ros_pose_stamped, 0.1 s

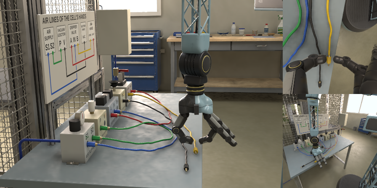R 536 262 27, -2 0 -100, -97 23 2, 18, tips 0 -21 158, 30 125 157, 0 20 160, -30 122 160. Base. Camera 874 1393 493, -13 -96 -24, -99 14 -2
pose: {position: {x: 0.5363, y: 0.2618, z: 0.0272}, orientation: {x: 0.621, y: -0.784, z: -0.009, w: 0.008}}
gripper: {position: 0.0178}
thumb: {thumb_x: 0.0000, thumb_y: -0.0214, thumb_z: 0.1577}
index: {index_x: 0.0303, index_y: 0.1247, index_z: 0.1568}
middle: {middle_x: 0.0000, middle_y: 0.0197, middle_z: 0.1596}
ring: {ring_x: -0.0303, ring_y: 0.1219, ring_z: 0.1596}
base: {forward: 0.0000, left: 0.0000, turn_left: 0.000}

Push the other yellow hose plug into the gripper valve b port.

pose: {position: {x: 0.5308, y: 0.2612, z: 0.0155}, orientation: {x: 0.626, y: -0.780, z: -0.009, w: 0.008}}
gripper: {position: 0.0176}
thumb: {thumb_x: 0.0000, thumb_y: -0.0221, thumb_z: 0.1582}
index: {index_x: 0.0303, index_y: 0.1249, index_z: 0.1566}
middle: {middle_x: 0.0000, middle_y: 0.0196, middle_z: 0.1597}
ring: {ring_x: -0.0303, ring_y: 0.1250, ring_z: 0.1565}
base: {forward: -0.0002, left: 0.0000, turn_left: 0.000}
